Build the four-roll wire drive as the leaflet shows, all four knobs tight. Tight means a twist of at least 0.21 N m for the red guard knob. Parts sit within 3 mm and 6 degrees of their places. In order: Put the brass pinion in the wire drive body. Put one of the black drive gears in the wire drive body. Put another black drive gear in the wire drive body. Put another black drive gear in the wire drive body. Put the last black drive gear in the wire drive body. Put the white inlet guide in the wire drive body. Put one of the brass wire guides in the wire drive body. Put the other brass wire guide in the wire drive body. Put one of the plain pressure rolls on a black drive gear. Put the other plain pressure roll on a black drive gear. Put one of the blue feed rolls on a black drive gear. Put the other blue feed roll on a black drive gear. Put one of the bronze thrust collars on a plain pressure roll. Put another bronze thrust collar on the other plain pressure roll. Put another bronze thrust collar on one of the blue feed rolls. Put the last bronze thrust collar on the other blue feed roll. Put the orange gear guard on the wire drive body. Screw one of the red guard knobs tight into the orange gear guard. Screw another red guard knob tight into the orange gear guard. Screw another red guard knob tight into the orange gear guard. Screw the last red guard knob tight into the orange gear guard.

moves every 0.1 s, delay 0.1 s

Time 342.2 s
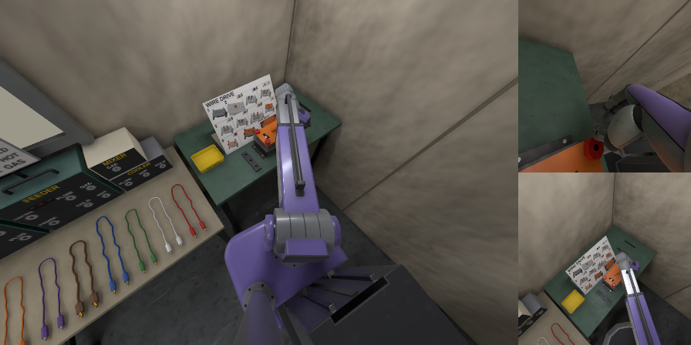C559 R556672430500600499599500488019t516534620i523569623m506568622r492529564l483531556e527620405

R488499496501479501500t496496501
R485500501500479500500t498494502
R485500507500480500500t499491503
R485500513500480500500t501489503
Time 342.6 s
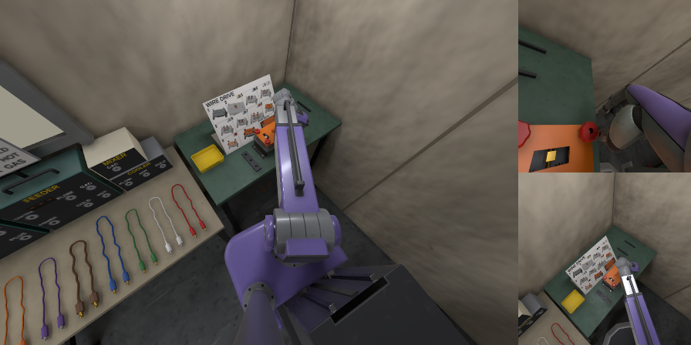C559 R550671431500600499598500518019t507534620i523567622m506568622r492529564l483531556e524620398

R489500518501480500500t504488503
R493501521501479500500t510490503
R500501521501480500500t514497502
R507500518500480500500t513504500
